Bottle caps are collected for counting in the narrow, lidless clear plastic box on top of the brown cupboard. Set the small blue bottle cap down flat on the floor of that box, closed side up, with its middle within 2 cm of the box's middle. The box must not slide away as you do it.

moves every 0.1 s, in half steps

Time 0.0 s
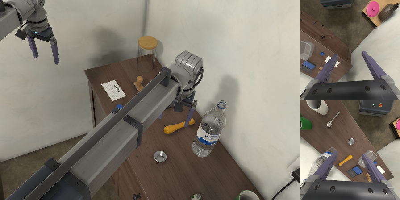C548 R538674383500600500405500530080e524612362 L417674447500600500405500530080e409612423

R499498498 L499498498
R497498503500498500500
R487498524500490500500
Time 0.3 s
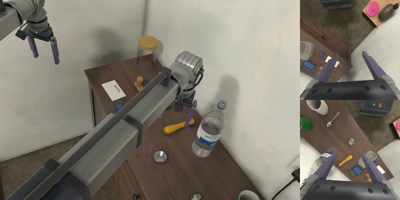C548 R538674383500600500404500530080e524612362 L417674447500600500405500530080e409612423

R471498562500476500500
R450498603500460500500
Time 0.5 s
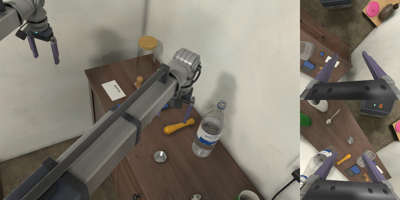C548 R536674388500600500403500523080e522612367 L417674446500600500405500530080e409612423

R427498637500446500500
R403498661500436500500
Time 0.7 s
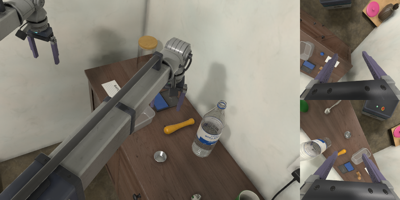C548 R530674400500600500400500506080e517612379 L417674447500600500405500530080e409612423

R381498675500430500500
R367498674502430499500
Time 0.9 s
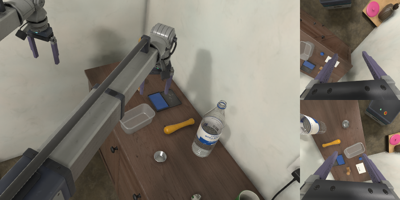C548 R519675418500600499402500482080e508612395 L417674447500600500405500530080e409612423

R362496659503432501500
R368496635501440502500
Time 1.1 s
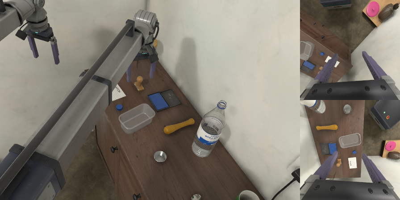C548 R505675434500600500408500460080e497612410 L417675447500600500405500530080e409612423

R388496607500450500500
R419496570502466499500
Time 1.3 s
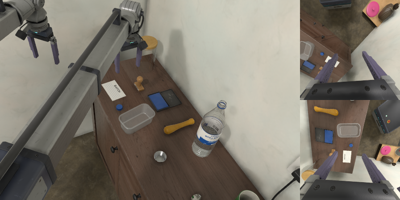C548 R494675446500600499417500444080e487612422 L417675447500600500405500530080e409612423

R457496535503482501500
R486496509 L501496497
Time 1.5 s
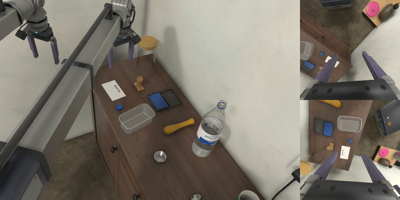C548 R489675450501600500421500438080e483612426 L417675447500600500405500530080e409612423

hold
hold
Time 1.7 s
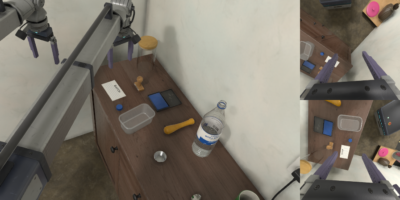C548 R488675451500600500422500437080e483612426 L417675447500600500405500530080e409612423

hold
R499498498 L499498498
R499502498 L499502498
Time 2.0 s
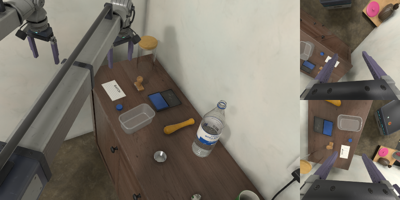C548 R488675451500600500422500437080e483612426 L417675447500600500405500530080e409612423

R499510498e498514501 L499510498e500514500
R499520498e498524501 L499520498e500524500
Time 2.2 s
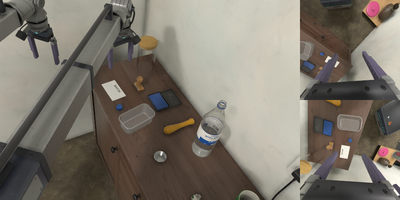C548 R488676451500600500422500438080e483613426 L417676447500600500405500530080e409613423

R499532498e498534501 L499532498e500534500
R499542498e498542501 L499542498e500542500
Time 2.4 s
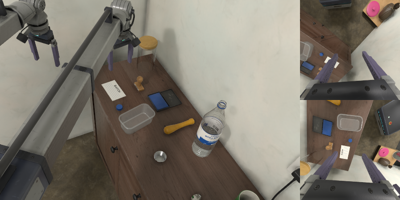C548 R488679451500600500422500438080e483616426 L417679447500600500405500530080e409616423

R499552498e498548501 L499552498e500548500
R499558498e500550500 L499558498e500550500
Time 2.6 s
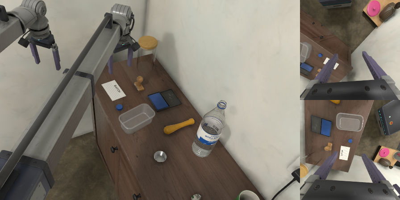C548 R488684451500600500422500438080e483621426 L417684447500600500405500530080e409621423

R499560498e500548500 L499560498e500548500
R499558498e500548500 L499558498e500548500
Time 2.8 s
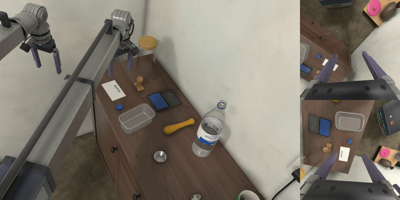C548 R488687451500600500422500438080e483626426 L417687447500600500405500530080e409626423

R499558498e500548500 L499560498e500548500
R499558498e500548500 L499558498e500548500
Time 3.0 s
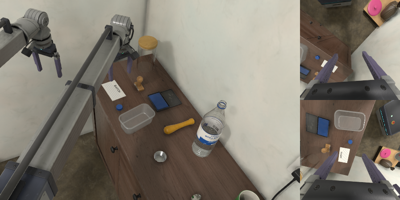C548 R488694451500600500422500438080e483631426 L417694447500600500405500530080e409631423

R501558497e500548500 L499558498e500548500
R501560497e500548500 L499560498e500548500
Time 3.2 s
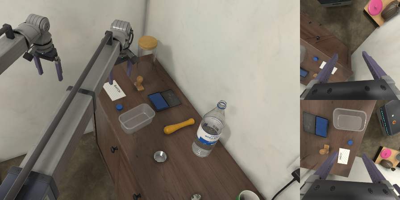C548 R488699451500600500422500438080e483636426 L417699447500600500405500530080e409636423

R501560497e500550500 L499560498e500550500
R499560498e498550501 L501560497e500550500
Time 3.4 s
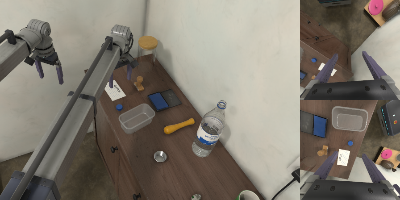C548 R488704451500600500422500438080e483641426 L417703447500600500405500530080e409641423

R499560498e498550501 L501560497e500550500
R499558498e498548501 L501558497e499548498
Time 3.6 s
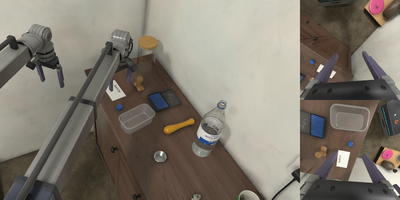C548 R488709451500600500422500438080e483646426 L417709447500600500405500530080e409646423

R499560498e498550501 L499560498e500550500
R499558498e498548501 L499558498e500548500
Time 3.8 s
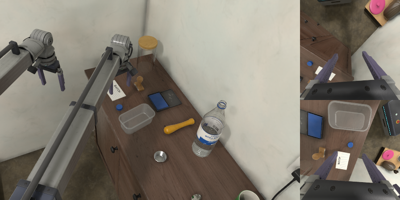C548 R488712451500600500422500438080e483651426 L417712447500600500405500530080e409651423

R499560498e498548501 L499560498e500548500
R499558498e498548501 L499558498e500548500
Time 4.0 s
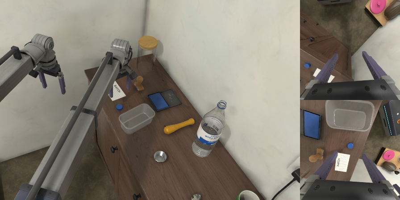C548 R488719451500600500422500438080e483656426 L417719447500600500405500530080e409656423

R499560498e498550501 L499560498e500550500
R499558498e498550501 L499558498e500550500
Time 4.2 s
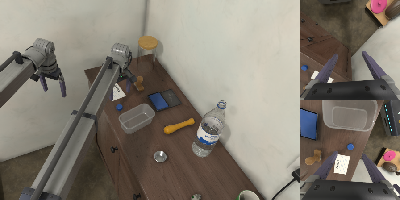C548 R488722451500600500422500438080e483661426 L417722447500600500405500530080e409661423

R499558498e500548500 L499558498e500548500
R499556498e500548500 L499556498e500548500
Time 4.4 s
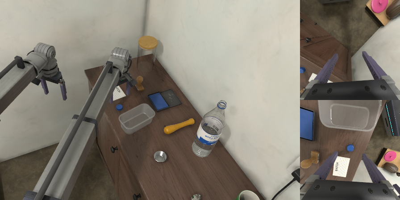C548 R488729451500600500422500438080e483666426 L417728447500600500405500530080e409666423

R499548498e500550500 L499548498e500550500
R499538498e500540500 L499538498e500540500
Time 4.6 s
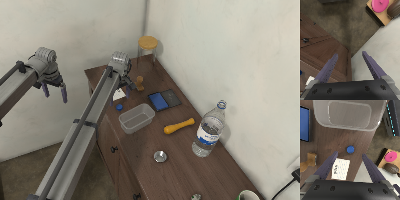C548 R488732451500600500422500438080e483671426 L417732447500600500405500530080e409671423

R499522498 L499522498
L499506498
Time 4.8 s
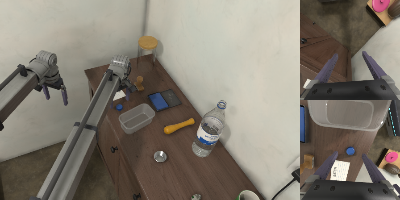C548 R488737451500600500422500438080e483674426 L417737447500600500405500530080e409674423

hold
hold
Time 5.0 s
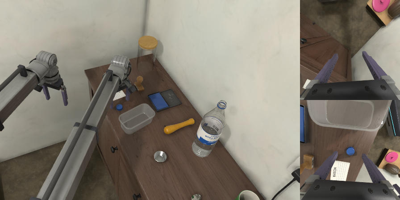C548 R488737451500600500422500438080e483674426 L417737447500600500405500530080e409674423

hold
R501498497
R501506497e500510500 L499506498e500510500
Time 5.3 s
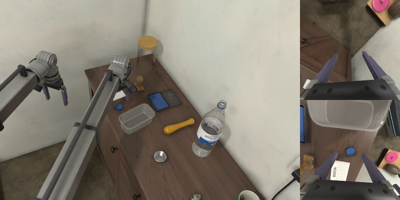C548 R488737451500600500422500438080e483674426 L417737447500600500405500530080e409674423

R499520498e500524500 L499520498e500524500
R500534500e498536501 L499534498e500536500
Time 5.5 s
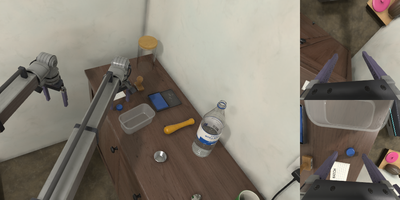C548 R488739450500600500422500438080e483676426 L417739447500600500405500530080e409676423

R500534500e498538501 L500534500e500538500
R499522498 L500522500
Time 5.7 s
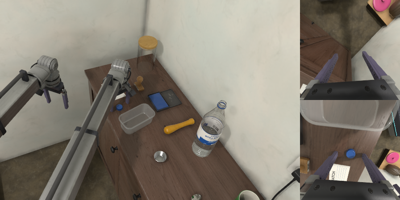C548 R488743451500600500422500438080e483680426 L417743447500600500405500530080e409680423

hold
hold
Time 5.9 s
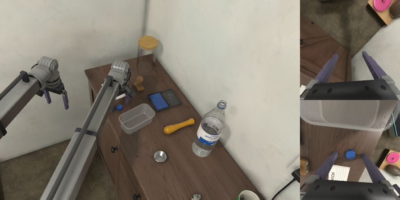C548 R488744451500600500422500438080e483681426 L417744447500600500405500530080e409681423

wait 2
R500496500500500500460
R500496500500500500460
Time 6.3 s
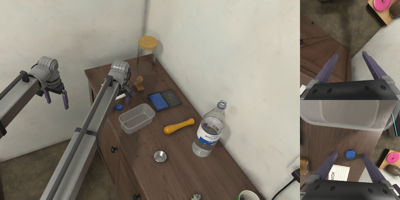C548 R488744451500600500422500438080e483681426 L417744447500600500405500530080e409681423

R499496498500500500460
hold
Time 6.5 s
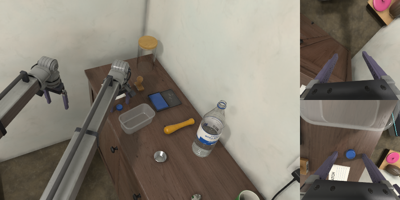C548 R488744451500600500422500438080e483681426 L417744447500600500405500530080e409681423

hold
R499496498500500500460
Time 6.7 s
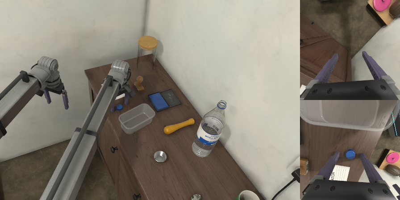C548 R488744451500600500422500438065e483681426 L417744447500600500405500530080e409681423

R500496500500500500460
R500496500500500500460
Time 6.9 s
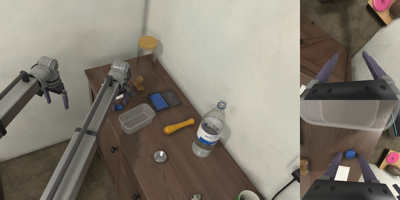C548 R488744451500600500422500438047e483681426 L417744447500600500405500530080e409681423

R499496498500500500460
R501496497500500500462
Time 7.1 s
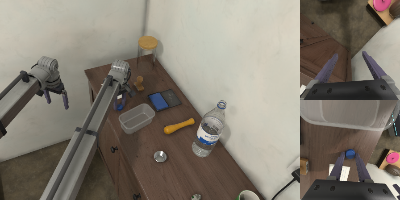C548 R488744451500600500422500438031e483681426 L417744447500600500405500530080e409681423

hold
hold
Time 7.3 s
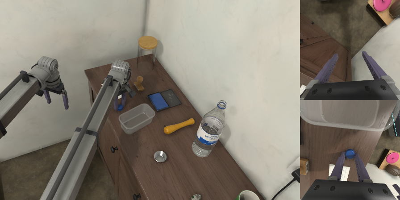C548 R488744451500600500422500438030e483681426 L417744447500600500405500530080e409681423

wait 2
L501496497
R499486498e497490499 L501486497e499490498
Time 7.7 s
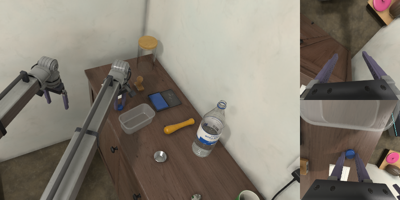C548 R488744451500600500422500438030e483681426 L417744447500600500405500530080e409681423

R499470498e497474499 L499470498e499474498
R499452498e497458499 L499452498e500458500
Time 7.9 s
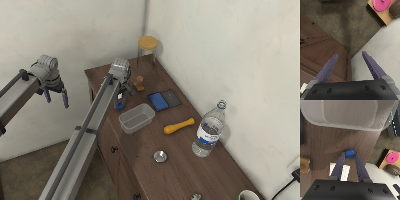C548 R488741451500600500422500438030e483679426 L417741447500600500405500530080e409679423

R499440498e497452499 L499440498e500452500
R499432498e497450499 L499432498e500450500
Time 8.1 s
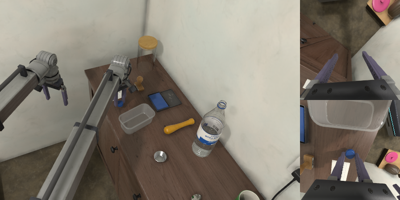C548 R488737451500600500422500438030e483674426 L417737447500600500405500530080e409674423

R499434498e497450499 L499434498e500450500
R499436498e497452499 L499436498e500452500
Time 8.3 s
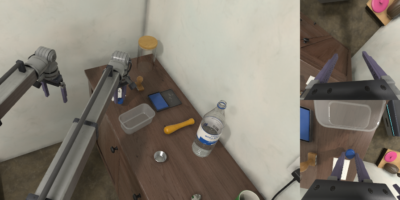C548 R488730451500600500422500438030e483669426 L417730447500600500405500530080e409669423

R499442498e497452499 L499442498e500452500
R499454498e497456499 L499454498e500456500
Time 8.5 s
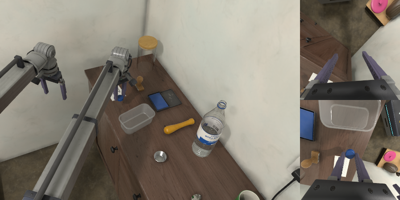C548 R488725451500600500422500438030e483664426 L417725447500600500405500530080e409664423

hold
hold
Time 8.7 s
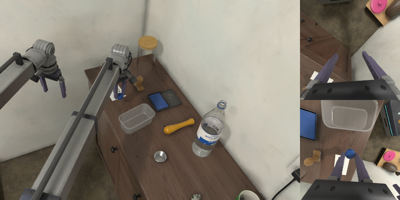C548 R488723451500600500422500438030e483661426 L417723447500600500405500530080e409661423

hold
hold
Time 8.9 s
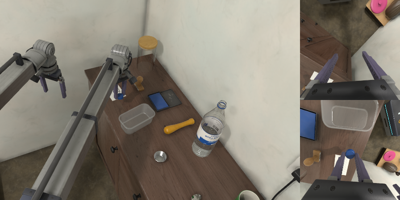C548 R488724451500600500422500438030e483661426 L417724447500600500405500530080e409661423

R499496498 L499496498
hold
R509496490
R538496465
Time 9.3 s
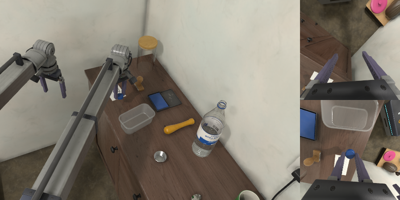C548 R488724450500600500422500438030e483661426 L417724447500600500405500530080e409661423

R581496424
R607496395
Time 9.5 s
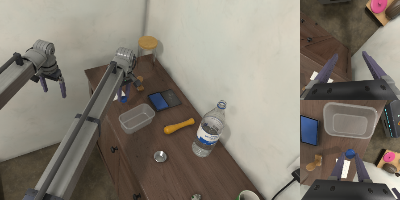C548 R495724444500600500422500438030e489661420 L417724447500600500405500530080e409661423

R598496396
R561496429
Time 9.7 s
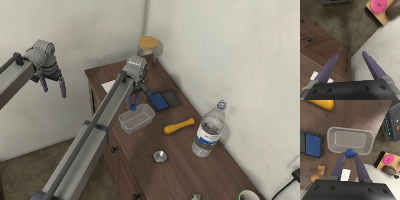C548 R506724433499600500422500438030e498661409 L417724447500600500405500530080e409661423

R525496470
R504496494499500498500
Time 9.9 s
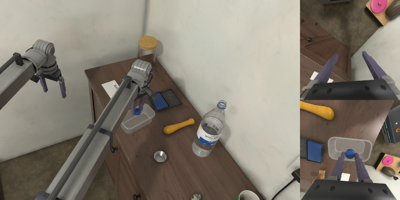C548 R509724430499600500422500438030e500661406 L416724447500600500405500530080e409661423

hold
hold
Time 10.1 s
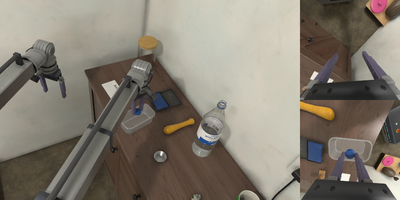C548 R509724430500600500422500438030e500661406 L417724447500600500405500530080e409661423

hold
hold
R499500498 L499500498
